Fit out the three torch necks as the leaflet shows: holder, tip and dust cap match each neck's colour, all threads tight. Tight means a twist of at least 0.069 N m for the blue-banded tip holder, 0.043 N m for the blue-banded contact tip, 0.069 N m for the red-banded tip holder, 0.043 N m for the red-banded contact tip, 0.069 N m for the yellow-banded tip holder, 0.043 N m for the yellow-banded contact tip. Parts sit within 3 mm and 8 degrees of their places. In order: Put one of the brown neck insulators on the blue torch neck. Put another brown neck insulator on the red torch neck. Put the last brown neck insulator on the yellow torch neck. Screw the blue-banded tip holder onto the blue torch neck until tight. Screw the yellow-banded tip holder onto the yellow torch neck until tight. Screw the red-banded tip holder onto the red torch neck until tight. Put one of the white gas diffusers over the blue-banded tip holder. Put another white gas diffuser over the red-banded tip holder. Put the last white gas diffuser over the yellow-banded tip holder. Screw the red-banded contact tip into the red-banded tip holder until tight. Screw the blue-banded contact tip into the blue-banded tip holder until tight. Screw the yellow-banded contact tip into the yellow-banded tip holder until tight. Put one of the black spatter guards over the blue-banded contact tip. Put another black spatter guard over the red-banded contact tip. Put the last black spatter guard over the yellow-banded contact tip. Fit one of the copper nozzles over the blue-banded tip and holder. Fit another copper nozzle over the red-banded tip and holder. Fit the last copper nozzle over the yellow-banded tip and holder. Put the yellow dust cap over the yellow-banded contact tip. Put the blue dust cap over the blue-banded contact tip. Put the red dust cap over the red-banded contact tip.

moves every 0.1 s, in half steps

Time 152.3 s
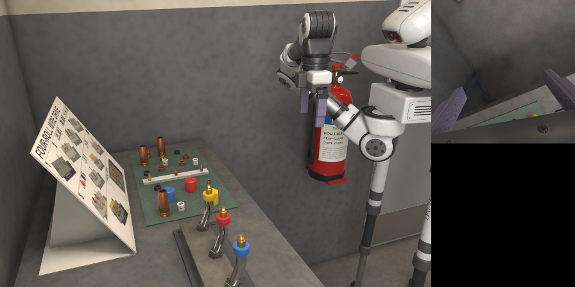C522 R559573467501600500509500400110e563559546

hold
R500498500
R500490500e500490500
R500482500e500480500
R500474500e500472500
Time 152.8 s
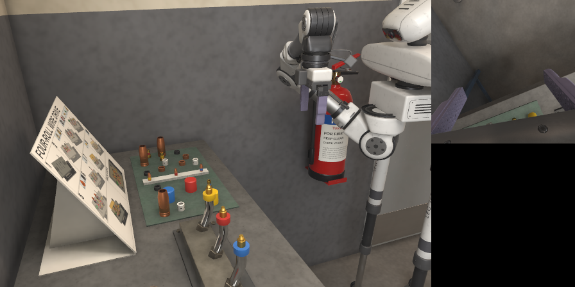C522 R559571467501600500509500400110e563556546

R500466500e500466500
R500456500e500460500
R500450500e501454497
R500450500e501454497
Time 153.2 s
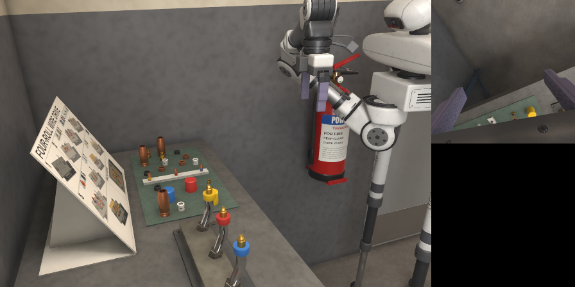C522 R559563467501600500509500400110e563548546

R500452500e501456497
R500458500e500458500
R500460500e500458500
R500458500e500458500
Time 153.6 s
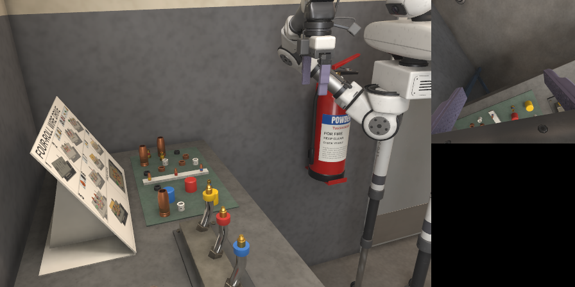C522 R559552467501600500509500400110e563538546

R500460500e500460500
R500460500e500460500
R500460500e500460500
R500462500e500460500
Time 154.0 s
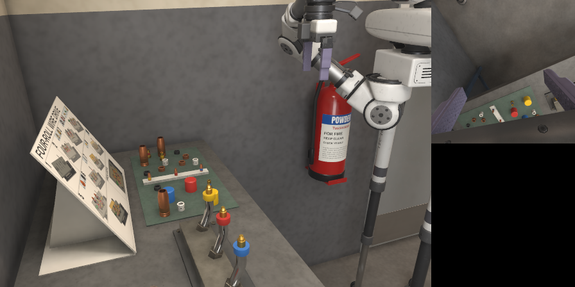C522 R559543467501600500509500400110e563530545

R500464500e498462501
R500460500e500460500
R500458500e500460500
R500460500e500460500
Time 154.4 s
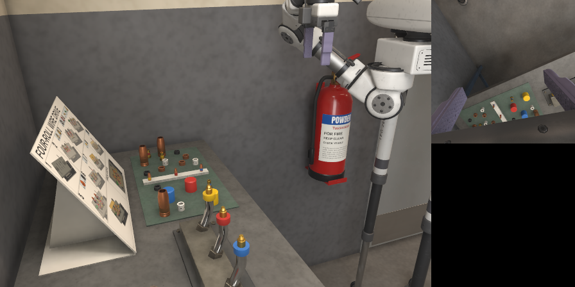C522 R559534467501600500509500400110e563521545

R500460500e500460500
R500462500e500460500
R500460500e500460500
R500460500e500460500
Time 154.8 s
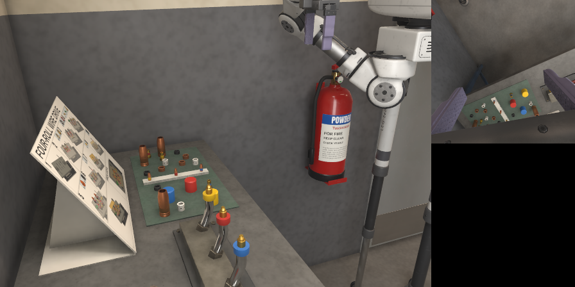C522 R559527467501600500509500400110e563512546

R500460500e500460500
R500460500e500460500
R500460500e500460500
R500462500e500460500
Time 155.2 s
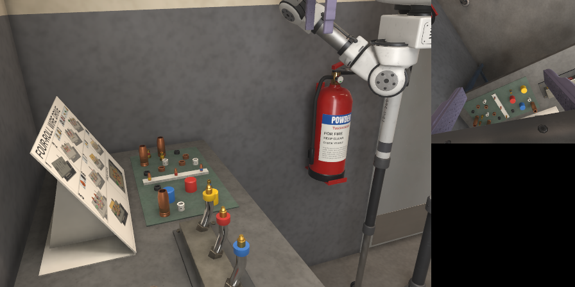C522 R559517467501600500509500400110e563503545

R500460500e500460500
R500460500e500460500
R500464500e499462503
R500472500e498464505
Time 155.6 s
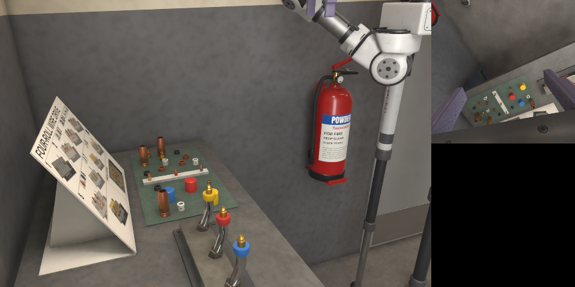C522 R559509467501600500509500400110e563495546

R500482500e497474504
R500490500
hold
hold
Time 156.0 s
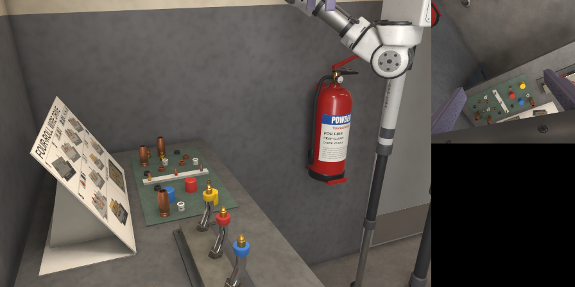C522 R559506467501600500509500400110e562492546

hold
R499500498500498500500
R499504487500486500500
R498510472500470500500e484506474
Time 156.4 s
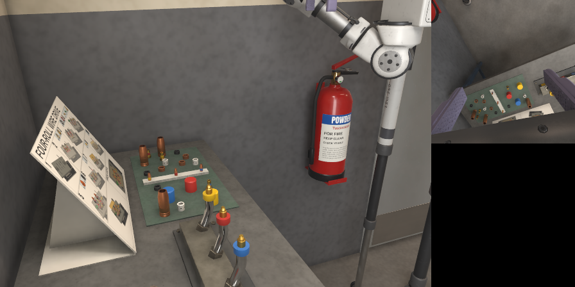C522 R559507465501600500517500401110e561492545

R496516453500452500500e473512457
R495520443500442500500e467518447
R496520449498448501500e471518452
R497514464499462503500e480514467
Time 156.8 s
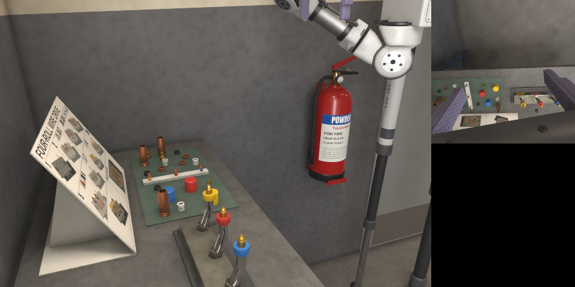C522 R558511454500600500552500415110e555495535

R499506483499480503500e490506483
R500502496500494500500
hold
R500500500
hold
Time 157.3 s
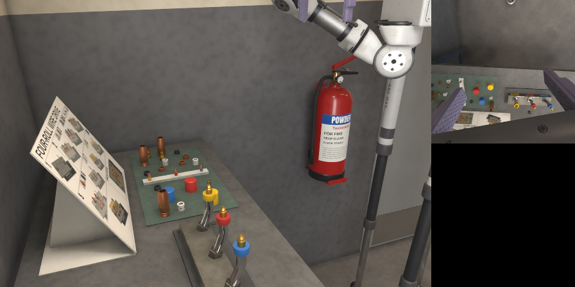C522 R558511453500600500557500418110e554496533

B506503498
B517509494
B529515490
R494504496 B539520487
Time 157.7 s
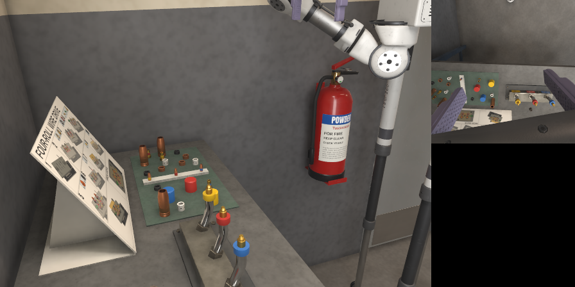C522 R551511451500600500555500417110e548496531

B547524484
B553527482
B556528481
B556528481
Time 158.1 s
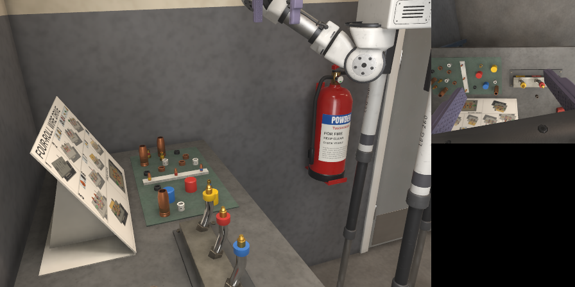C522 R526511445500600500551500414110e528496525

B554527482
B549525483
B541521486
B532517489
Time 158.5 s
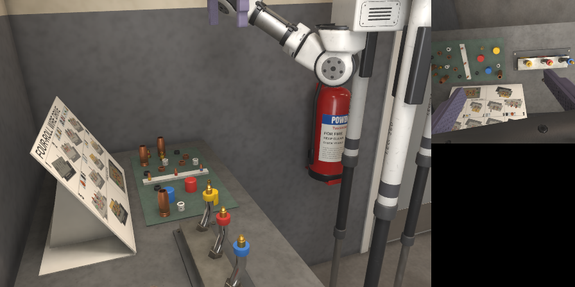C522 R502511441500600500546500411110e508496521

B521511492
B510505496
hold
hold
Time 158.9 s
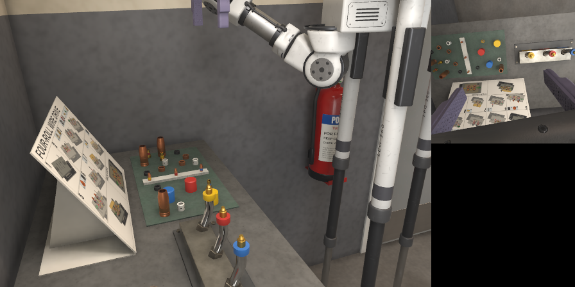C522 R496511440500600500545500411110e502496520

hold
hold
hold
hold
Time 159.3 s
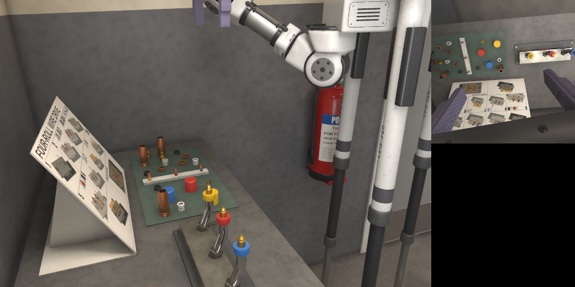C522 R496511440500600500545500411110e502496520

hold
B498504500
B496511500
B493520500
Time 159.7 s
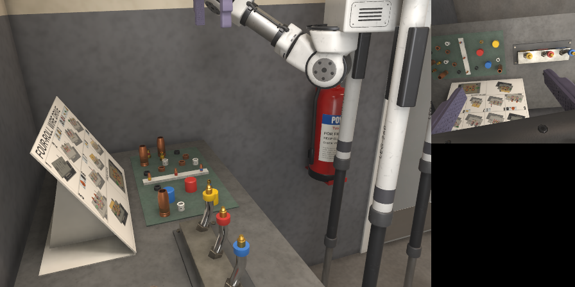C522 R497511438500600500545500411110e503496518

B490528500
B488534500
B487535500
B487533499
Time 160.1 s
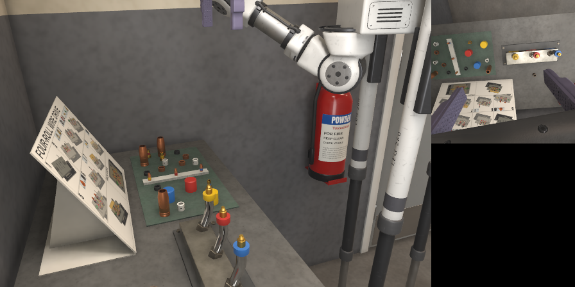C522 R501511422500600500545500411110e507496504

B489529499
B492522500
B495514500
hold
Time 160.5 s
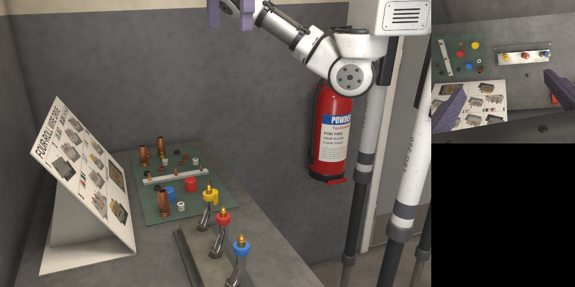C522 R504511414500600500545500411110e511496494

hold
hold
hold
hold
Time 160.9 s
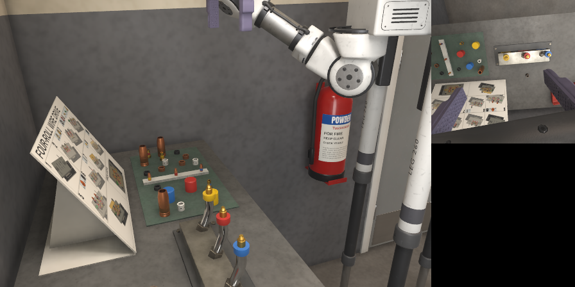C522 R504511415500600500545500411110e511496494

hold
hold
R490516516500512500492
R478534534500528500500
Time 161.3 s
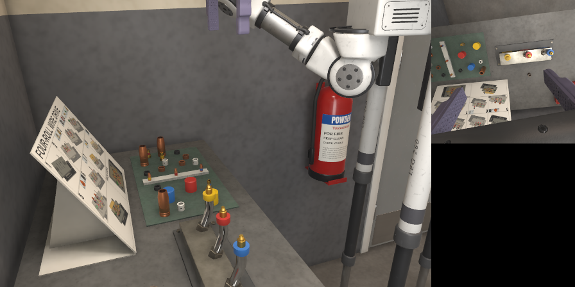C522 R503513417500600500539500408110e511497496

R467550553500544500500
R461560562500554500500
R458564566500560500492
R457566569500560500500
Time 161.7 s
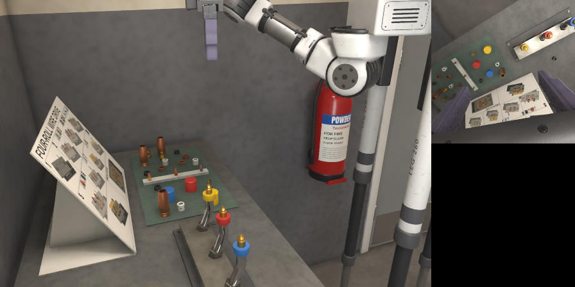C522 R494527430500600500499500400095e515502510

R457566569498560501492e537520565
R456566567498560501500e538518557
R458566566500560500492e534518550
R458566566500560500500
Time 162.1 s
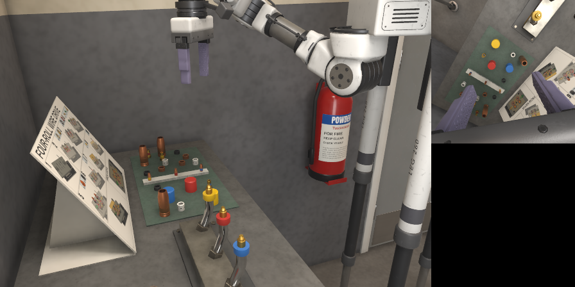C522 R485541445500600500455500411079e523506522

R456566567500560500492
R457566569500560500500
R459566568500560500492
R458566566500560500500
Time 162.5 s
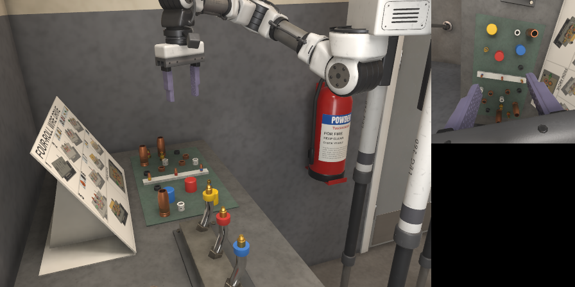C522 R475556460501600500420500440063e529511530

R456566567500560500492
R456566567500560500500
R456566567500560500492
R458566566501558502500
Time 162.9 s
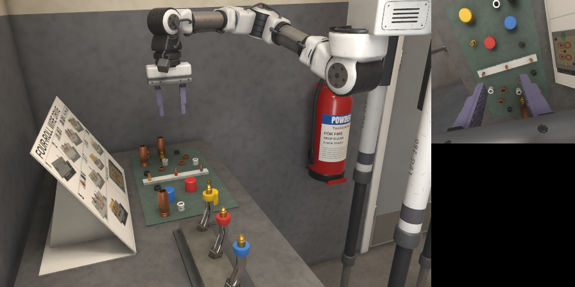C522 R466570474501600500402501482047e533516535

R458566566501558502492
R458568566500560500500
R459572563500560500493
R461576558500558500500
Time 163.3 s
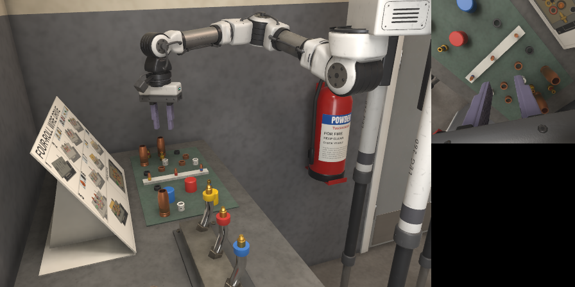C522 R458584487501600500402501521032e533522537

R467582548500548500500
R474588539501534502500
R484592523501518502500
R494590507
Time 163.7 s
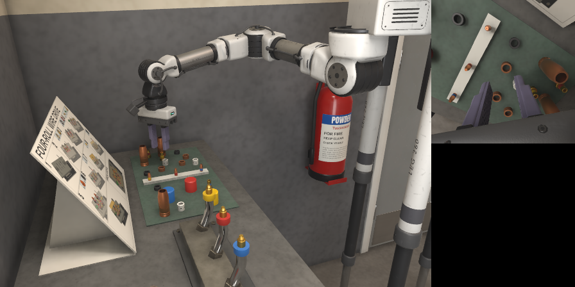C522 R452605496501600499412501547032e531531538

R500572500
R502552499
R502526499
hold
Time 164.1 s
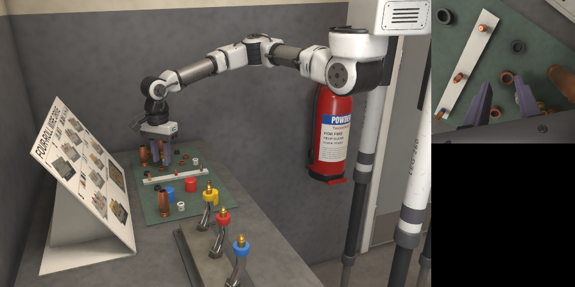C522 R452615496501600500412501547032e530537538

hold
R500500500
R498502501
R495512504
R494522505
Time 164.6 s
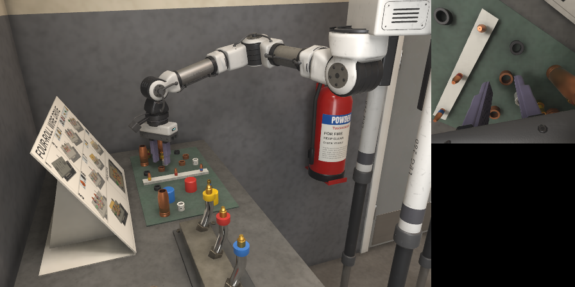C522 R452615496500600500412501547032e530538538

R495526504500502500500
R498524501
R500520500
R500516500
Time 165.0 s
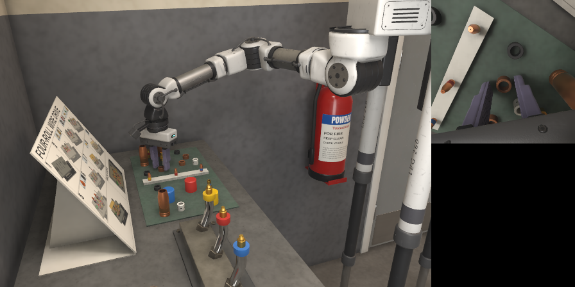C522 R451621497501600500412501548032e529541538

hold
hold
R500500500501500502492
hold
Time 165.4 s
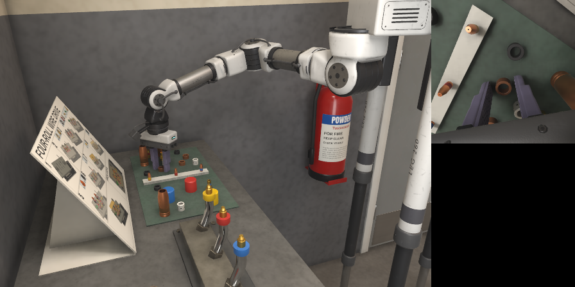C522 R451622497500600500412500548032e529541538

hold
R500500500500500500492
hold
R500500500500500500492
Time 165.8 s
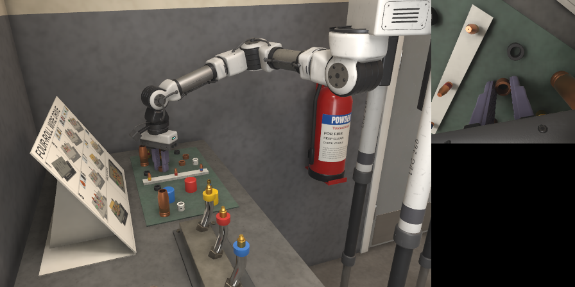C522 R451622497500600500412500548021e529541538

hold
hold
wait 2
R501474497
R505448491
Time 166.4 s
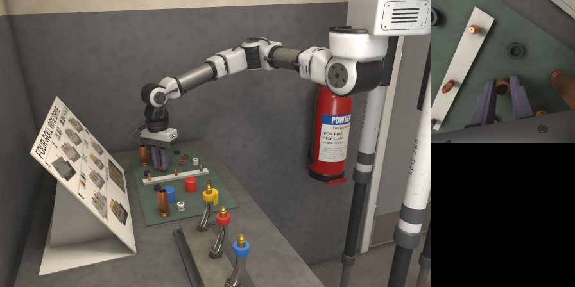C522 R451618496500600500412500548021e529540538

R515434466
R527434439
R534442420
R538454412
